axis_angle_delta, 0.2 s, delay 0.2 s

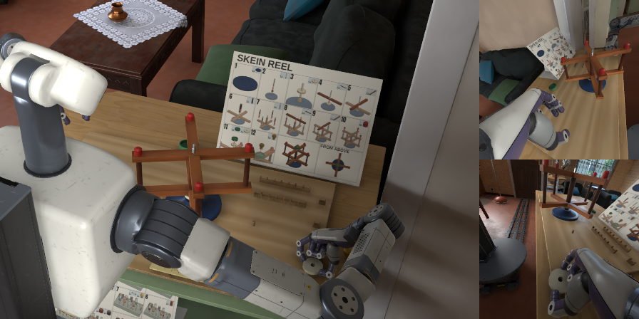R 424 -415 730, -40 16 -90, 38 93 0, 27, tips 16 19 109, 16 76 110, 6 45 63, -10 42 56, -22 41 51. L 457 251 932, -21 -27 -94, -79 62 0, 33, tips 15 -23 124, 23 -71 125, 6 -70 125, -10 -40 66, -21 -39 60. Base. Camera -631 -614 1928, 72 28 -64, 40 -92 6

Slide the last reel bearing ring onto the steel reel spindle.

right position: 0.0 -0.1 1.6; gripper: 2.3; thumb: 0.0 0.3 -0.1; index: 0.0 -0.2 0.0; middle: 0.0 -0.1 0.0; ring: 0.0 0.1 0.0; little: 0.0 0.0 0.0
left position: 0.0 0.0 0.0; gripper: 3.3; thumb: 0.0 0.1 0.0; ring: 0.0 0.0 0.0; little: 0.1 -0.1 0.0
base: 0.0 0.0 0.0
